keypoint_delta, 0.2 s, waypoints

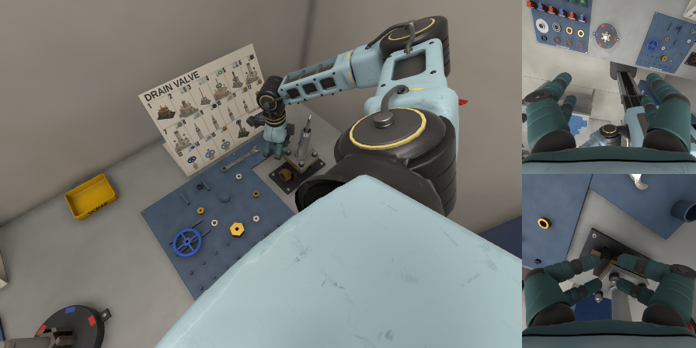R 59 626 480, 13 99 -5, 34 0 94, 19, tips 19 -17 109, 19 17 109, -19 17 109, -19 -17 109. L -417 88 -50, 0 100 0, 61 0 79, 100, tips 19 58 131, 19 -58 131, -19 -58 131, -19 58 131. Base. Head -52 58. Camera 728, 0 85 53, 100 0 0

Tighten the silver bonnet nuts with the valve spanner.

R486478504501499497499499507t500500500i500501500m500501500r500499500 L501500499497499496503499504t500500500i500500500m500500500r500500500 B500500500
